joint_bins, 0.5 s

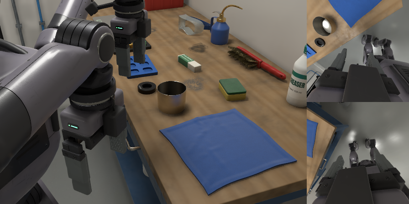R joints 114 3 -80 89 -66 101 -90, 339 34 1088, 0 0 -100, 0 -100 0, 94. L joints 28 121 9 130 137 -99 41, 224 342 1108, 0 0 -100, 4 -100 0, 67. Torso joints 330. Camera 604 -294 1464, -38 75 -53, 90 44 -2

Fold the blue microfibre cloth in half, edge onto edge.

128 128 128 128 128 128 128 255 114 122 72 122 79 167 188 119 128
